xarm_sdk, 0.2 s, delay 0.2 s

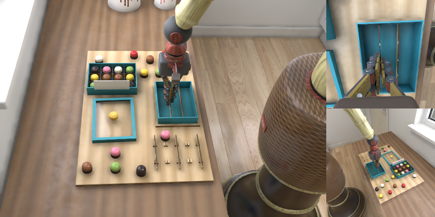R 518 -67 834, 0 -1 -100, -99 -12 0, 1. Base. Camera 572 798 1722, -3 -68 -74, -100 -4 7
arm.set_servo_cartesian([517.6, -67.4, 834.0, 179.9, -0.4, -83.3])
arm.set_gripper_position(6)
base.move(0.0, 0.0, 0.0)

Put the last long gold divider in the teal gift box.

arm.set_servo_cartesian([518.1, -68.0, 823.7, 180.2, -0.3, -83.2])
arm.set_gripper_position(106)
base.move(0.1, -0.2, 0.0)
